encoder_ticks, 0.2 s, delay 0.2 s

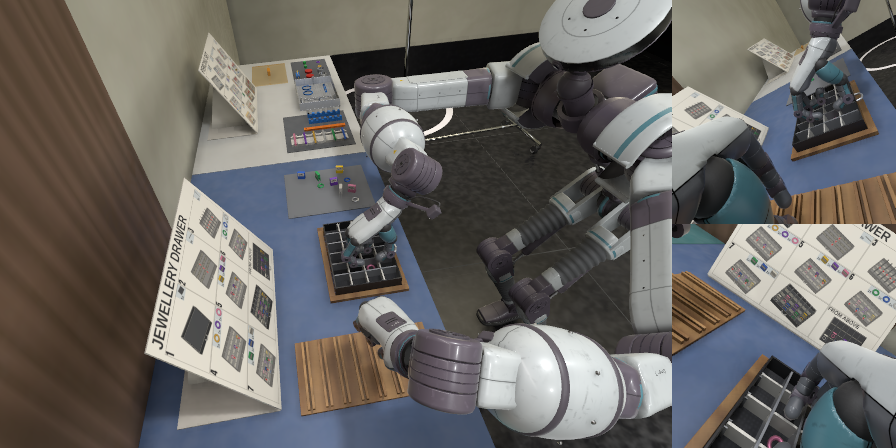R joints 124 20 -85 106 52 -90 88, 745 126 29, 0 5 -100, 100 -4 0, 14, tips 24 33 134, 26 81 135, 9 54 89. L joints 99 52 -36 76 107 -89 -55, 816 372 91, 5 -20 -98, -25 95 -21, 1, tips 22 -43 153, 24 -74 155, 9 -55 92. Torso joints 280. Base. Camera 966 719 742, -17 -71 -68, -96 28 -5
3456,2272,1076,3252,2638,1024,3049,14,24,33,134,26,81,135,9,54,89,3169,2634,1640,2913,3262,1031,1419,1,22,-43,153,24,-74,155,9,-55,92,280,0,0,2048

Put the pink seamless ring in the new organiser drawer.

3460,2272,1081,3252,2643,1020,3046,17,24,32,133,26,84,135,9,54,92,3169,2634,1641,2913,3262,1031,1419,2,22,-43,153,24,-74,155,9,-55,93,280,0,0,2048
